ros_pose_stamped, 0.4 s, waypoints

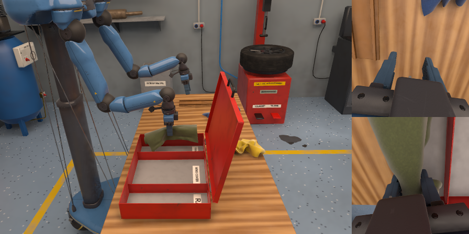R 497 -220 130, -1 16 -99, 4 -99 -16, 37. L 579 258 163, 17 -1 -99, -5 -100 0, 50. Base. Camera 638 -1436 834, -8 89 -45, 100 7 -4
right_pose: {position: {x: 0.4965, y: -0.2197, z: 0.1299}, orientation: {x: -0.996, y: -0.020, z: 0.001, w: 0.083}}
right_gripper: {position: 0.0371}
left_pose: {position: {x: 0.5785, y: 0.2580, z: 0.1630}, orientation: {x: 0.996, y: -0.025, z: 0.084, w: 0.002}}
left_gripper: {position: 0.0501}
base: {forward: 0.0000, left: 0.0000, turn_left: 0.000}

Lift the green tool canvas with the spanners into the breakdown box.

right_pose: {position: {x: 0.4984, y: -0.2175, z: 0.1081}, orientation: {x: -0.977, y: -0.020, z: 0.004, w: 0.211}}
right_gripper: {position: 0.0343}
left_pose: {position: {x: 0.5780, y: 0.2580, z: 0.1633}, orientation: {x: 0.996, y: -0.025, z: 0.084, w: 0.002}}
base: {forward: 0.0000, left: -0.0001, turn_left: 0.000}
